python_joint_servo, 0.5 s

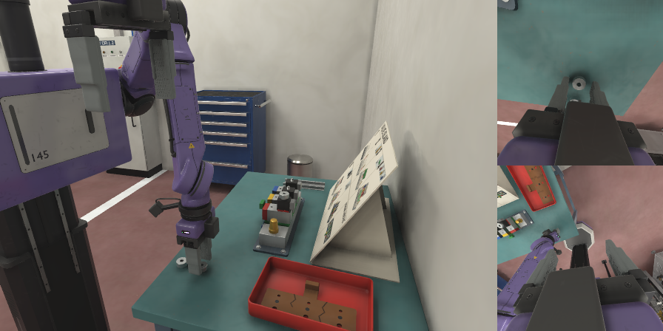R joints 145 23 60 83 99 117 -171, 478 -105 424, 0 0 -100, 0 -100 0, 94. L joints 134 -15 21 112 -9 -24 56, 405 75 26, 0 0 -100, 18 -98 0, 42. Torso joints 799. Base. Camera 773 -366 468, -44 82 -35, 88 47 -2
right.servo_j([2.525, 0.409, 1.053, 1.443, 1.727, 2.043, -2.988])
right.gripper.move(0.094)
left.servo_j([2.340, -0.259, 0.371, 1.961, -0.158, -0.420, 0.978])
left.gripper.move(0.042)
torso.move(0.799)
base.move(0.000, 0.000, 0.000)

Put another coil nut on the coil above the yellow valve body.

left.servo_j([2.314, -0.271, 0.358, 1.951, -0.166, -0.396, 0.970])
